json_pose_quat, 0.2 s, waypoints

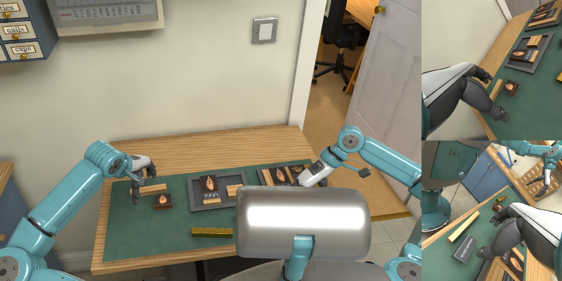R 452 -188 962, 1 0 -100, -15 99 0, 71, tips 15 4 124, 21 90 125, 4 90 125. L 520 281 1032, 0 0 -100, -90 43 0, 89, tips 15 5 125, 21 -99 126, 4 -99 125. Camera -155 171 1729, 77 -10 -63, -15 -99 -3
{"right": {"position": [0.452, -0.188, 0.962], "rotation": [0.005, -0.073, 0.997, 0.001], "gripper": 0.071, "thumb": [0.015, 0.004, 0.124], "index": [0.021, 0.090, 0.125], "middle": [0.004, 0.090, 0.125]}, "left": {"position": [0.520, 0.281, 1.032], "rotation": [0.002, 0.535, -0.845, 0.001], "gripper": 0.089, "thumb": [0.015, 0.005, 0.125], "index": [0.021, -0.099, 0.126], "middle": [0.004, -0.099, 0.125]}}

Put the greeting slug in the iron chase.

{"right": {"position": [0.444, -0.215, 0.957], "rotation": [0.003, -0.073, 0.997, 0.000]}, "left": {"rotation": [0.002, 0.535, -0.845, 0.000], "gripper": 0.090}}
